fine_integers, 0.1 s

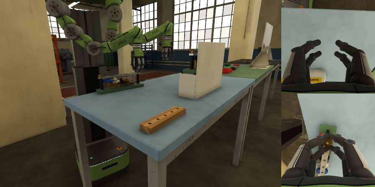R 343 239 982, 0 0 -100, 97 25 0, 0, tips 19 -6 146, 18 6 146, -18 6 145, -18 -1 144. L 263 585 1044, 1 0 -100, -26 97 0, 38, tips 18 27 147, 18 -27 146, -18 -27 147, -18 27 147. Base. Camera 1320 -308 1118, -83 48 -27, 51 86 -3
34294,23857,98173,19195,24814,-29,0,1870,-553,14585,1843,557,14571,-1842,641,14491,-1842,-137,14407,26269,58500,104439,-4093,31091,-43,3782,1835,2666,14650,1842,-2716,14639,-1842,-2696,14676,-1842,2675,14654,0,0,0

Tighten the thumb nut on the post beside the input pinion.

34198,23954,98189,19124,24880,-37,1480,1870,-1753,14685,1842,1757,14671,-1842,1841,14691,-1842,-1837,14707,26259,58520,104430,-4093,31089,-46,3777,1830,2665,14655,1842,-2672,14629,-1842,-2652,14669,-1842,2712,14648,-1,12,4
